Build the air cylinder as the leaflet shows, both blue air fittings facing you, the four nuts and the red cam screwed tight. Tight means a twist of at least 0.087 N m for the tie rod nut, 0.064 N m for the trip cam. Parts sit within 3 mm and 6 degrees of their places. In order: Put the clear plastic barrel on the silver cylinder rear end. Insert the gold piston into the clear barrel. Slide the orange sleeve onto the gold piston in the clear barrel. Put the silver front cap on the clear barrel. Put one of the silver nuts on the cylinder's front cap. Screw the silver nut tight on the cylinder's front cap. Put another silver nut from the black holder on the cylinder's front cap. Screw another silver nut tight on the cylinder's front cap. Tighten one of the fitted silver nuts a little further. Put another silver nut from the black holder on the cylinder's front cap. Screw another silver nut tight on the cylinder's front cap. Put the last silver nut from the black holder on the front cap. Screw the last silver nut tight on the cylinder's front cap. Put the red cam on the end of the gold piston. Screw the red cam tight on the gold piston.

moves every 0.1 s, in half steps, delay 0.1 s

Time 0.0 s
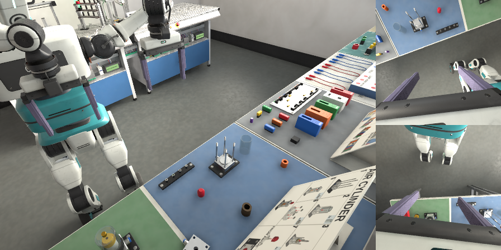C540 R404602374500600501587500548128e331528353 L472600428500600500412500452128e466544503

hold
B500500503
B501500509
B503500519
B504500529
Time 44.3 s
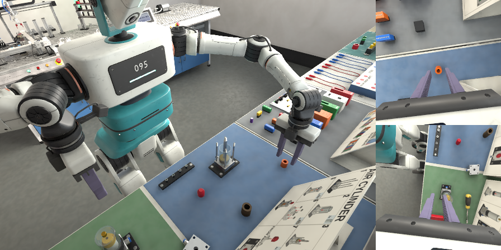C540 R432617324502600501565500424026e358557312 L580662382500600500564500423046e558582452

hold
L500500500
hold
hold
L500512500
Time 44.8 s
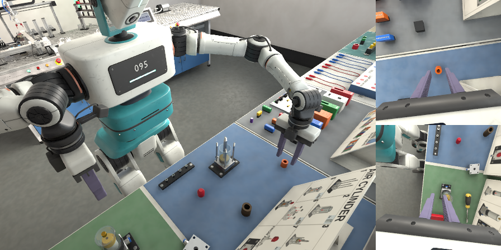C540 R432617323501600501565500424026e358556312 L580662382500600500564500423046e558582452

L499522498
L499526496
L500526497
L502516499
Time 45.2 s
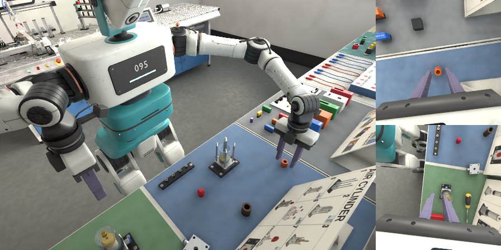C540 R432617323501600501565500424026e358556312 L580666382500600500564500423046e558583451

L500506500
hold
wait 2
L500500500500500500460
L500500500500500500460
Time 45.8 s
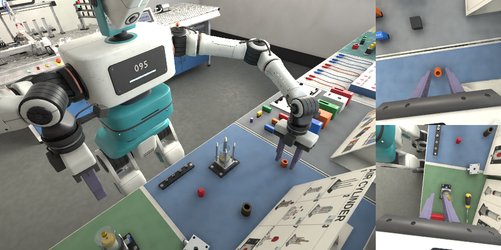C540 R432617323501600501565500424026e358556312 L580668382500600500564500423046e558584450

L500500500500500500460
L500500500500500500466
hold
hold
L501492502
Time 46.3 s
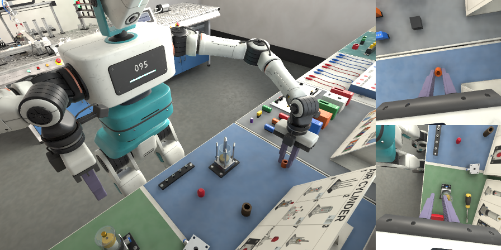C540 R432617323501600501565500424026e358556312 L580668382500600500564500423023e558584450

L501478502
L501454502
L501428502
L501404502
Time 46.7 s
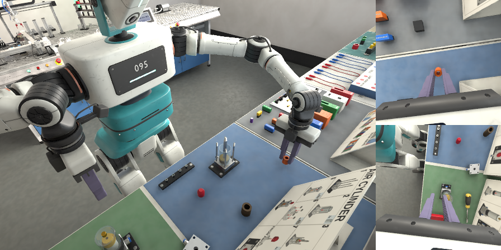C540 R432617323501600501565500424026e358556312 L580660382500600500564500423023e558582452

L499388498
L486384498
L467390503e501450507
L444404507e499452511
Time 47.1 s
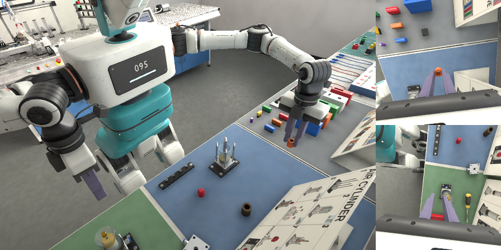C540 R432617323501600501565500424026e358556312 L578636382500600499564499423023e559573454

L421420507
R500500500 L402444509
L391468511
L385488510
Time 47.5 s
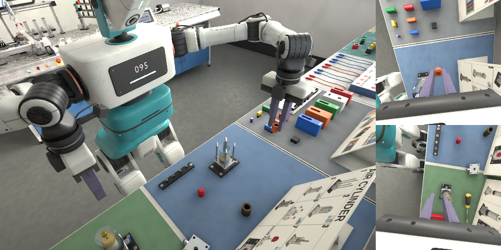C540 R432617323501600501565500424026e358557312 L560620384501600499564499423023e559564457

L381500505
L382506502
L387506503
L407504502
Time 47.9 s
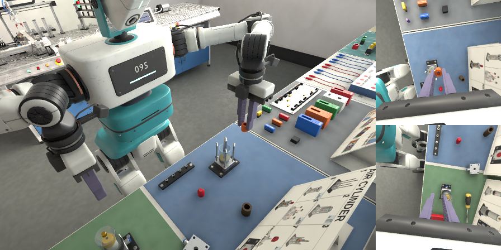C540 R432617323501600501565500424026e358557312 L535620385501600500564499423023e558563455

L437502502
L464502500
L484502500
hold
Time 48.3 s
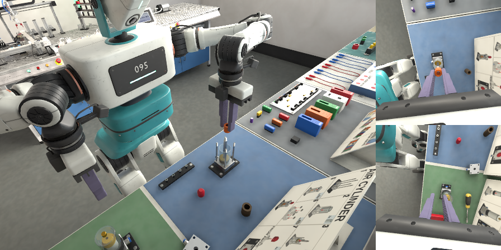C540 R432617323501600501565500424026e358557312 L523620386501600500564500423023e557562450

hold
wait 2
L499510498
L497522500
L497532500
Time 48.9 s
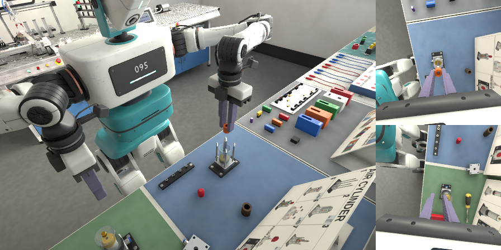C540 R432617323501600501565500424026e358557312 L522621386500600500564500423023e557563449

L499538498
L500534497
L500528500
L500522500e501504502
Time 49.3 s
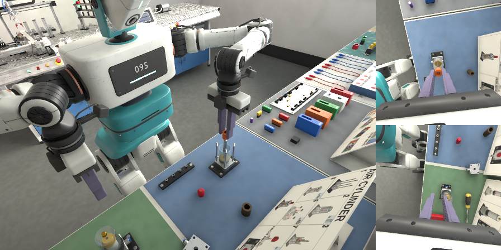C540 R432617323501600501565500424026e358557312 L522628385500600500564500423023e558566449

L500520500
L500524500
L499532498
L500540500
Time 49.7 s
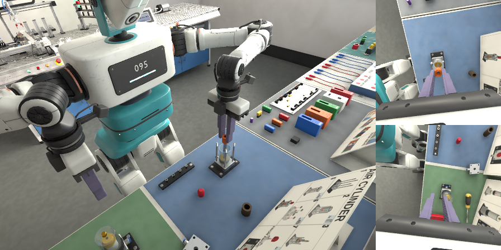C540 R432617323501600501565500424026e358556312 L522634385500600500564500423023e558568449

L500546503
L500540503
L500528500
hold
